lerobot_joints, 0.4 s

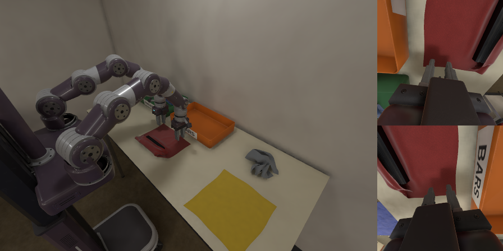R joints -11 63 7 71 2 45 -81, 532 -95 55, -11 0 -99, 99 0 -11, 31. L joints -11 69 -6 77 2 45 -80, 537 96 57, -10 0 -99, -99 -1 10, 28. Torso joints 807. Base. Camera 46 -713 760, 53 58 -62, 73 -69 -3
{"right_j1.pos": -10.7, "right_j2.pos": 62.8, "right_j3.pos": 6.6, "right_j4.pos": 71.0, "right_j5.pos": 1.8, "right_j6.pos": 45.4, "right_j7.pos": -80.7, "right_grip.pos": 33, "left_j1.pos": -10.6, "left_j2.pos": 69.3, "left_j3.pos": -6.3, "left_j4.pos": 77.4, "left_j5.pos": 1.6, "left_j6.pos": 45.2, "left_j7.pos": -80.3, "left_grip.pos": 30, "t1.pos": 806.7, "forward.pos": 0.0, "left.pos": 0.0, "turn_left.pos": 0.0}

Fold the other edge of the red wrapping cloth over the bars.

{"right_j1.pos": -10.6, "right_j2.pos": 63.1, "right_j3.pos": 7.3, "right_j4.pos": 70.5, "right_j5.pos": 0.5, "right_j6.pos": 39.2, "right_j7.pos": -79.9, "right_grip.pos": 30, "left_j1.pos": -10.7, "left_j2.pos": 70.4, "left_j3.pos": -6.0, "left_j4.pos": 75.9, "left_j5.pos": 0.1, "left_j6.pos": 39.9, "left_j7.pos": -78.9, "left_grip.pos": 30, "t1.pos": 806.7, "forward.pos": 0.0, "left.pos": 0.0, "turn_left.pos": 0.0}
